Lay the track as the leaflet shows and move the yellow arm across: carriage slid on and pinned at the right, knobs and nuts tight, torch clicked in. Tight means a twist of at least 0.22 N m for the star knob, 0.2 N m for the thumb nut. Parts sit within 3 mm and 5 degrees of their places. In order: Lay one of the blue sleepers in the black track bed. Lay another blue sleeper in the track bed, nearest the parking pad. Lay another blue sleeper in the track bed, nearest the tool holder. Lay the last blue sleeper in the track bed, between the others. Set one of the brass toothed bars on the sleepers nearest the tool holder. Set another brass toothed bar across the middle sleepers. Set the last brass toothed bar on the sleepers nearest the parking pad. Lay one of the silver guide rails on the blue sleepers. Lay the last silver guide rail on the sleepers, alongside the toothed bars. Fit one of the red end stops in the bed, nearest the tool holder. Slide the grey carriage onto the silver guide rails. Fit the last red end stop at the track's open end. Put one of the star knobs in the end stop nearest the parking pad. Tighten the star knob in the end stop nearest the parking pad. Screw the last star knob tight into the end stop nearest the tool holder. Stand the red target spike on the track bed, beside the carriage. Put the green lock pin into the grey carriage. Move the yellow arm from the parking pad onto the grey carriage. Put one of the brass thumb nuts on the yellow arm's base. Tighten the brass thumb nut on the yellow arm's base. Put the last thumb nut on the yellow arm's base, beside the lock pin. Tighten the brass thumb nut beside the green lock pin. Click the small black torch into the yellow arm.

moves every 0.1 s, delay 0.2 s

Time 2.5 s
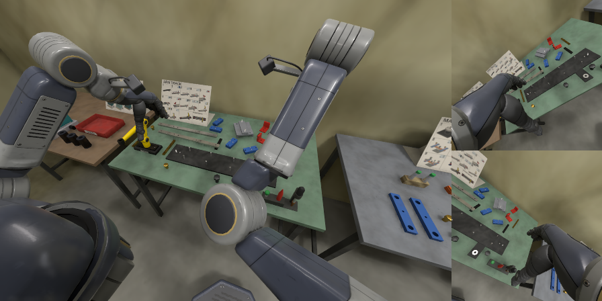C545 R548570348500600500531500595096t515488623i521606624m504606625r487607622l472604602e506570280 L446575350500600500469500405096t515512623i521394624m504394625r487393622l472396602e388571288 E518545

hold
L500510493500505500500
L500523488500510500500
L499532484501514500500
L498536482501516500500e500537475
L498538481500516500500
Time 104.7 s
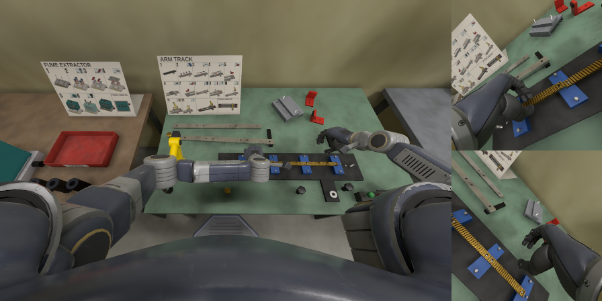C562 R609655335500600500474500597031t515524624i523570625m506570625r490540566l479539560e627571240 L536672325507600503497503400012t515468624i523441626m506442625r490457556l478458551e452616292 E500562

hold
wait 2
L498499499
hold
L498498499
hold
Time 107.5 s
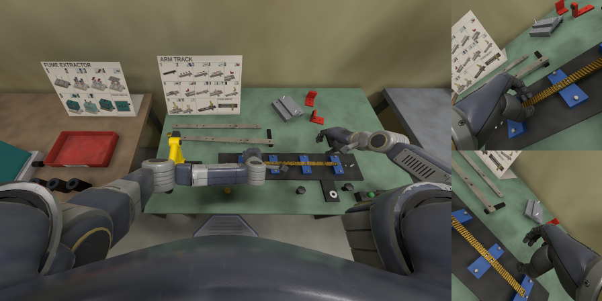C562 R609655335500600500474500597047t515516624i524578626m506578625r490540566l479539560e627571240 L536676325512599505498505400016t515470624i523439625m506440625r490457556l478458551e450618289 E500562

Lt500504500m500493500r500501504l500501504
Lr500502506
Lr500502505l501502505
L498492501r500500503l501502503
L495481503r500500502l501501503
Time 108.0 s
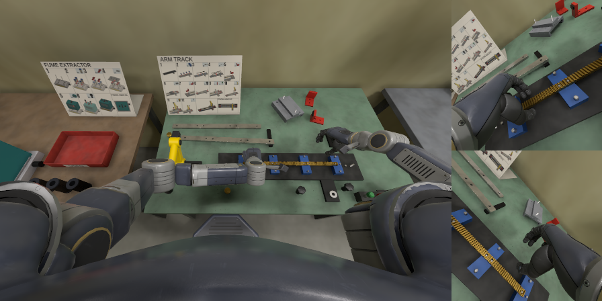C562 R609655335500600500474500597047t515516624i524578626m506578625r490540566l479539560e627571240 L536676325512599505498505400032t515477624i523430625m506430625r490459562l478459555e450618289 E500562

R491500500500501500500 L485479511r500500502l500500502e488495506
R477502502 L471486525500500501500e477495505
R462504505500502500500 L461492534499500502500l500500501e471496503
R450506506500503500500e498510520 L458495537e471495502
R444506507500504500500 L458494537500499501500e473493502
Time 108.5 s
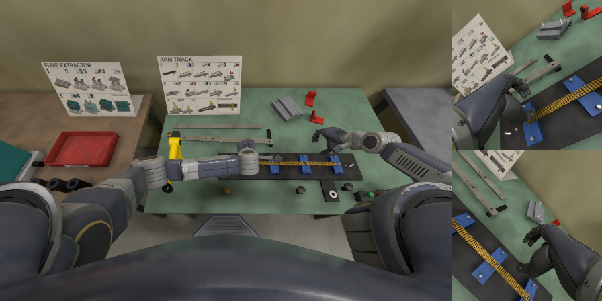C562 R602656336500600500475500597047t515516624i524578626m506578625r490540566l479539560e627570243 L527669334511599505498505400032t515477624i523430625m506430625r490459566l478461559e444616291 E500562

R445506507500504500500 L459494536500499502500e475492502
R447506509500504500500 L459494536499500502500e477490503
R447506511501504499500 L458494537e478489504
R447506515501504499500 L457495536499500501500e479489503
R447506519500504500500 L456497533499500502500e481489503
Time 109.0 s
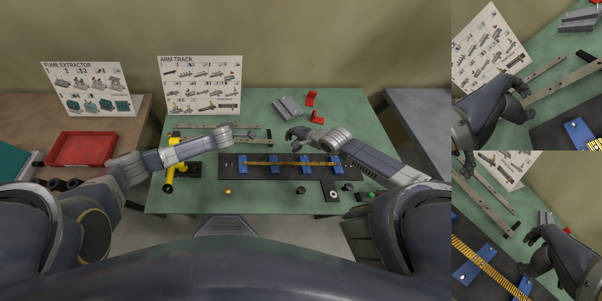C562 R573660341500600499482501598047t515516624i524578626m506578625r490540566l479539560e623585252 L505666354508600503498504400032t515477624i523430625m506430625r490459566l478461560e429613292 E500562

R449506523500504500500 L454497530e481489501
R452506527500504500500 L451498528500499501500e480489499
R454505529501504500500 L450500524500499502500e481490498
R455505531501504500500 L449501520e481491496
R457505534501503500500 L448502517500500501500e481492495
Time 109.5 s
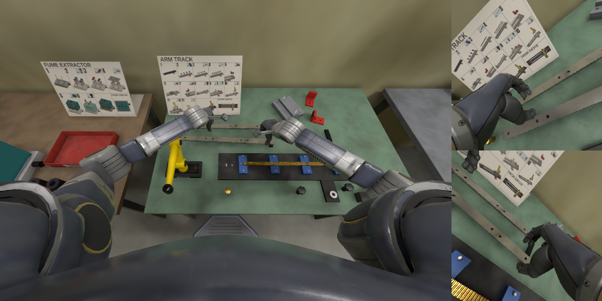C562 R546664354500600499490501599047t515516624i524578626m506578625r490540566l479539560e608602271 L480665372505600502499502400032t515477624i523430625m506430625r490459566l478461560e418607292 E500562

R458505535501503500500 L447504515499500502500e483492494
R458504535501504500500 L446504513e485491495
R458504535501504500500 L446504512500499501500e486491496
R460506534501503500500 L449506511500499502500e489492498
R464509530501503500500 L455510510e494494501
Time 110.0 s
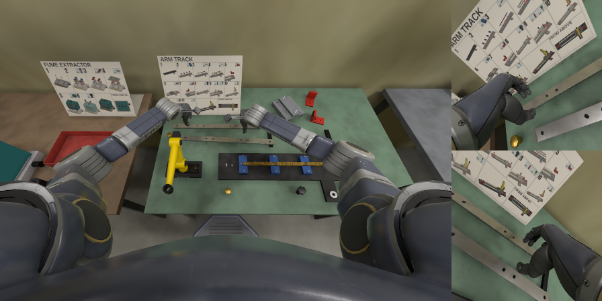C562 R524667371500600499497501600047t515516624i524578626m506578625r490540566l479539560e586604294 L454667380502600501499501400032t515477624i523430625m506430625r490459566l478461560e408602289 E500562

R474512522 L468514507500500501500
R489517511 L486518502
R500515503 L499516499
R503507500 L503507498
R503501499
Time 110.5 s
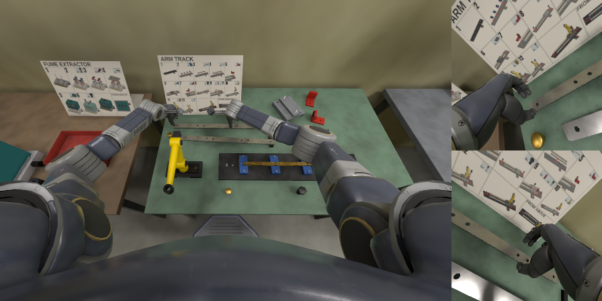C563 R508674384501600498501502600047t515516624i524578626m506578625r490540566l479539560e564600305 L434674385501600500499500400032t515477624i523430625m506430625r490459566l478461560e406600288 E500562

L501499499
L500500499
hold
hold
hold
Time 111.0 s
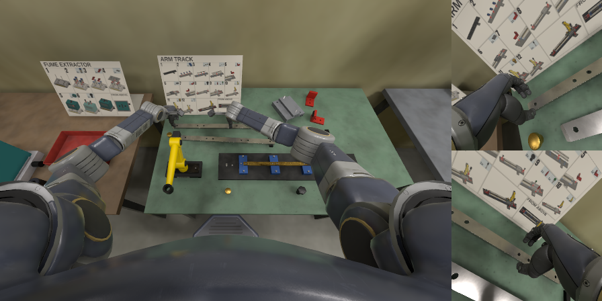C562 R508676384500600499501501600047t515516624i524578626m506578625r490540566l479539560e563601305 L433676385500600500499500400032t515477624i523430625m506430625r490459566l478461560e407601288 E500562

hold
R501499499
L502499498
L503499498
hold
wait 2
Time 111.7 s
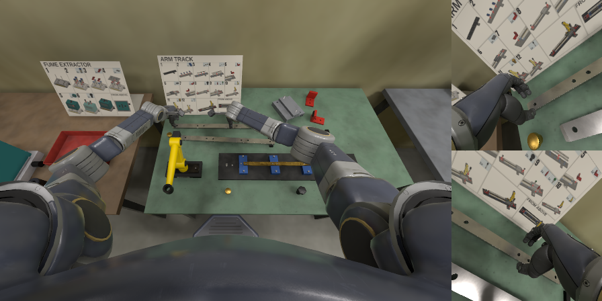C562 R508676384500600499501501600047t515516624i524578626m506578625r490540566l479539560e563601305 L434676385500600500499500400032t515477624i523430625m506430625r490459566l478461560e407601288 E500562

R501507499501501501500 L501507498t500506500i500493500m500493500
R501516499 L502515498t500508500i500492500m500492500
R501519498 L502518499m500493500
R501517498 L500517499500500501500
R501510498 L500510499
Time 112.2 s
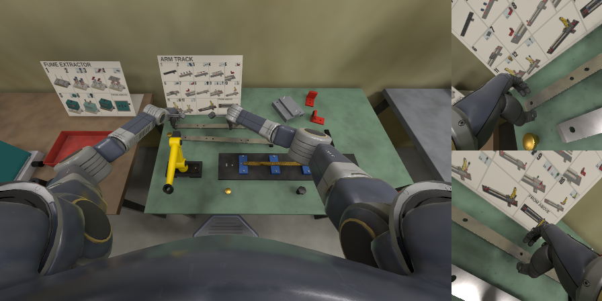C562 R509681385500600500502500600047t515516624i524578626m506578625r490540566l479539560e561602304 L434681385501600500499500400044t515482625i523423625m506424625r490459566l478461560e408602288 E500562

R501503498
L501499498500500500500
hold
R501500499t500505500i500496500m500496500 Lt500494500i500504500m500504500
Ri500495500 Li500505500m500505500
Rt500505500i500495500m500496500 Lt500494500m500505500
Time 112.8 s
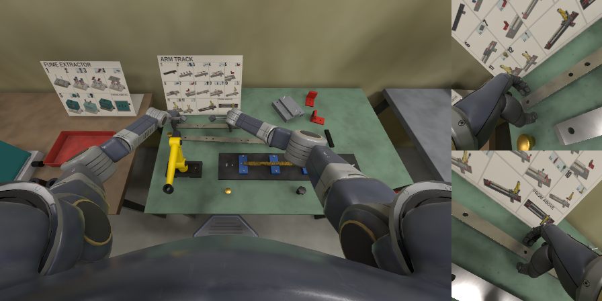C562 R509685385500600500501500600047t515516624i524578625m506578625r490540566l479539560e559603303 L434684385500600500499500400048t515485624i523422625m506422625r490459566l478461560e411604289 E500562

Rt500504500i500495500m500496500 Lt500495500i500505500m500505500
Rt500504500i500495500m500496500 Lt500495500i501505500m500505500
Rt500504500i500495500m500496500 Li501505500m500505500
Rt500504500i500494500m500496500 Lt500495500i500505500m500505500
Rt500504500i500494500m500496501 Lt500495500i500505500m500505500
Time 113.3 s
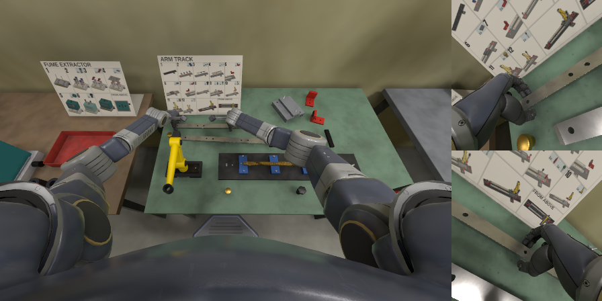C562 R509684385499600500501500600037t515520624i524573626m506573625r490540566l479539560e558603304 L434684385500600500499500400035t515479625i523428625m506428625r490459566l478461560e411604290 E500562

R501500499t500505500i500494500m500496501 Lt500495500i500505500m500499500
Rt500505500i500499500m500495500 Lt500498500i500501500m500501500
Rt500505500m500494500 Lt501491498i499503499m500504499r500500499l500500499
Rt500501499i500497499m500499499 Lt502483495i499507497m499508497r500500497l501500497
Rt501508498i499492498m500496498r500500499l500500499 Lt502479493i498510497m499510496
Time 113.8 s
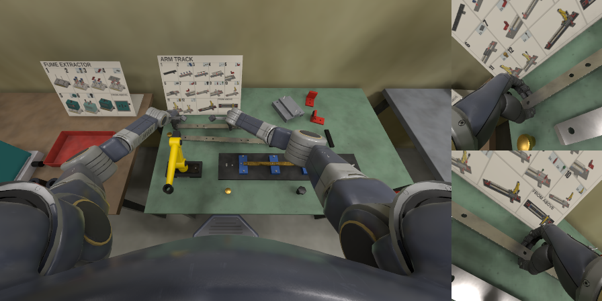C562 R509684385499600500502500600026t515525624i524566626m506567626r490540566l479539560e558603304 L434684385500600500499500400026t515475625i524434626m506433625r490459566l478461560e411603290 E500562

Rt501516495i499489497m500492496r500500497l500500497 Lr500500497
Rt502521494i498489497m500490496 Lt502480494i499511498m500510497r500500497l501500498
Rr500500497 Li499511497l501500498
R501499498r500500497l501501498 Lr500500497l500500498
R501494498l501501498 L501495499r500500497l500500498
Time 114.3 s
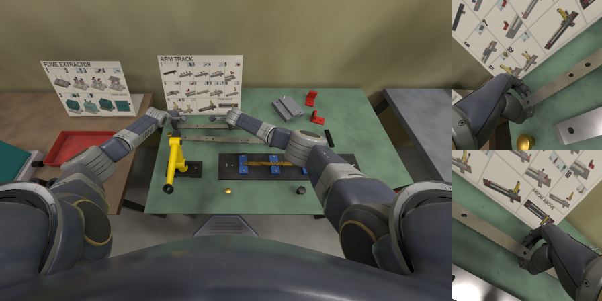C562 R509684385500600500501500600023t515526624i524565625m506565625r490540564l479540558e558603304 L434684385500600500499500400023t515472624i523435625m506435625r490459562l479461557e411604289 E500562

R501488499i499489497r500500497l501501498e504494504 L501489498
R501481500r500500497l500500498 L501482499500500500500t502479494r500499497l500499498
R500478499 L501480498
R501484498r500501497l500500498 L501486498
Li499510497r499499499l500499499
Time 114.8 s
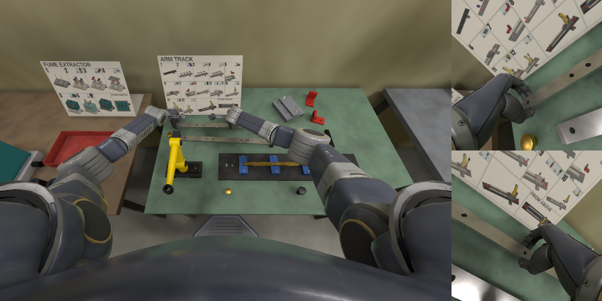C563 R509681384500600500501500600023t515527624i524564626m507565625r490540560l479541554e561602304 L434681385500600500499500400023t515473624i524435625m506435625r490459558l479460553e409603288 E500562

L501498499
R500499499r499501499l500501498
hold
hold
Rr500501499
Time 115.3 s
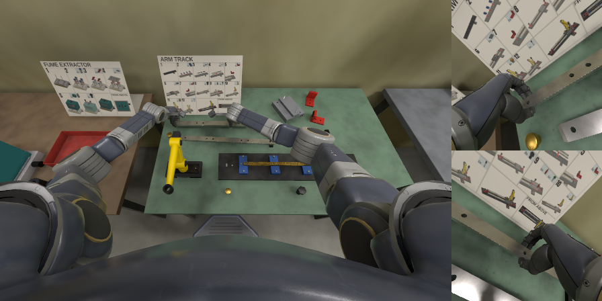C563 R509677384500600500502500600023t515527624i524564626m507565625r490541557l479541552e563601304 L434678385500600500499500400023t515473624i524435625m506435625r490458557l478459552e408602288 E500562

hold
R500498498
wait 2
R500492498 L501492498e498495504
R501485498 L501486498e495493503
R501483499 L501484498
R501485498 L501485498
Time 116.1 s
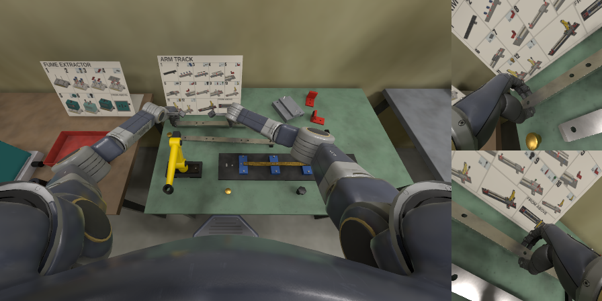C563 R509676384500600500502500600023t515527624i524564626m507565625r490542556l478542551e563601304 L434677385500600500499500400023t515473624i524435625m506435625r490458557l478459552e407601288 E500562

R501490498 L501490499
hold
hold
hold
hold
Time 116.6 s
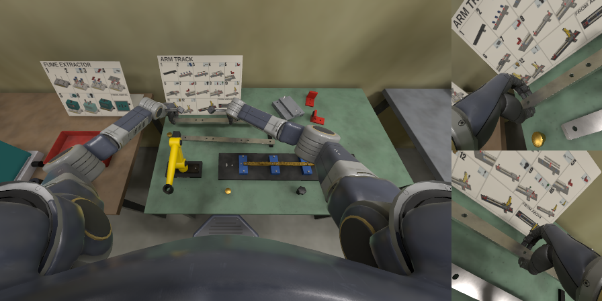C563 R509671384500600500502500600023t515527624i524564626m507565625r490542556l478542551e565600305 L434671385500600500499500400023t515473624i524435625m506435625r490458557l478459552e405599288 E500562

B499497500
B496488500
B491475500
L505497497500500500500 B486463500
B483454500
R505497497 L506496496 B481447500
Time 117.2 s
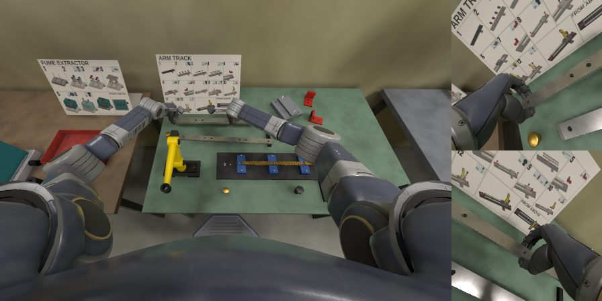C563 R510671383500600500502500600023t515527624i524564626m507565625r490542556l478542551e569600303 L436672384501600499499499400023t515473624i524435625m506435625r490458557l478459552e408599287 E500562

B479444500
B479445500
B481449500
B484455500
B488465499
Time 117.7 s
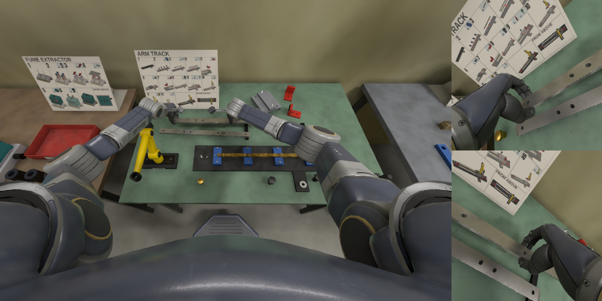C563 R509671384499600500502500600023t515527624i524564626m507565625r490542556l478542551e568600304 L434671385500600499499499400023t515473624i524435625m506435625r490458557l478459552e407600287 E500562

B492476499
B496489500
hold
hold
hold
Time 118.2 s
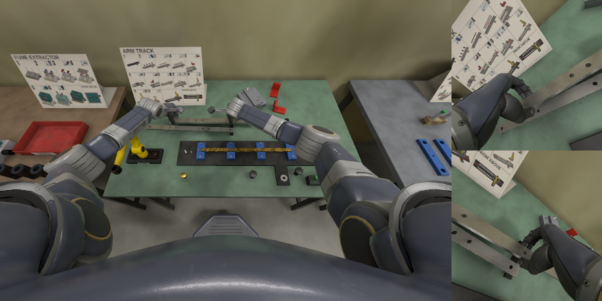C562 R507671385499600500502500600023t515527624i524564626m507565625r490542556l478542551e563600305 L433671385500600500499500400023t515473624i524435625m506435625r490458557l478459552e403599288 E500562

hold
hold
Rt503520494m499492497r500501500
hold
hold
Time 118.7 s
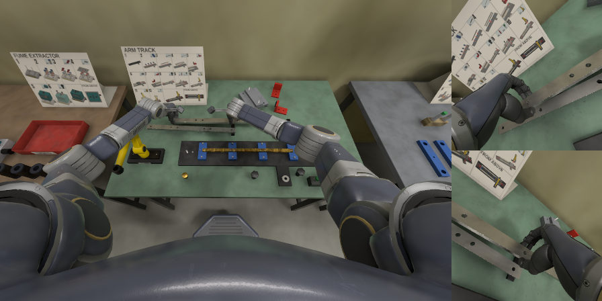C563 R509671384500600500502500600023t515527624i524564626m507565625r490542556l478542551e566600305 L434671385501600500499500400023t515473624i524435625m506435625r490458557l478459552e405599287 E500562

hold
R510496490 L510497490
R523494481 L522495481
R531494475 L532494474
R534493472 L535493471
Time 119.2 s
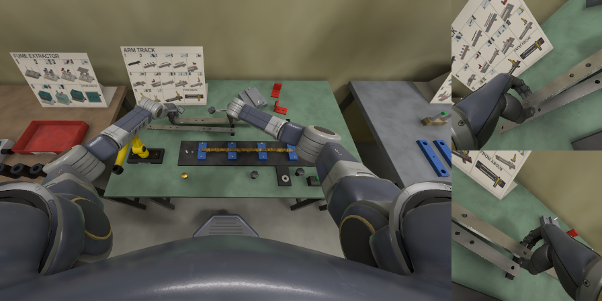C563 R509671384500600500501500600023t515527624i524565626m506565625r490543556l478542551e568601303 L435671384500600499500499400023t515473624i524435625m506435625r490458557l478459552e405600286 E500562

R535494471499500500500e535507476 L535493470499500500500e502509492
R534494471e534505475 L534494471e504507495
R534494471e531505472 L534495472e506509495
R534494471e529504470 L534495471e508510496
R534494471 L534494470499500500500
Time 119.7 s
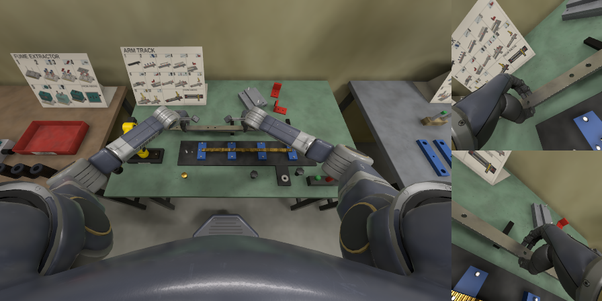C562 R526668370499600500502500600023t515527624i524564626m506565625r490543556l478542551e587606290 L451668371500600499500499400023t515473624i524435625m506435625r490458557l478459552e404606281 E500562

R532495472499500500500 L533495472
R526500477 L526501478
R518507484 L518508484
R509511492 L509512492
R502512497 L502513497
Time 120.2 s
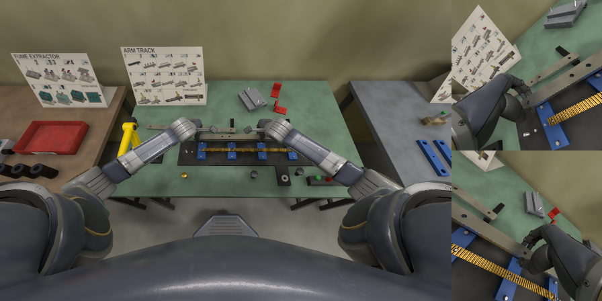C562 R543666355499600500502500600023t515527624i524564626m506565625r490543556l478542551e601609272 L469666356500600499500499400023t515473624i524435625m506435625r490458557l478459552e409612277 E500562

R499508499 L499508499
Re500498505
Le498497504
hold
L500499499
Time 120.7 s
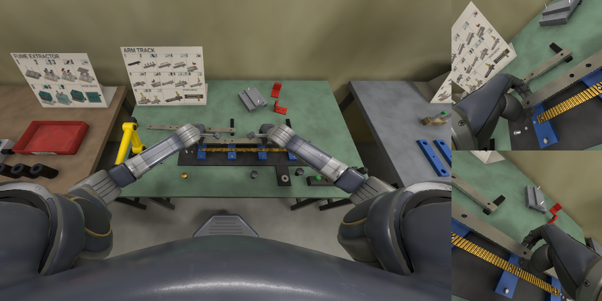C562 R547671352500600499502501600023t515527624i524564626m506565625r490543556l478542551e602610269 L473672353500600498500498400023t515473624i524435625m506435625r490458557l478459552e411614276 E500562

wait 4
L499499499
hold
hold
R500500499 L499500499
R499502499 L499501498
R499502498 L499502498500500501500
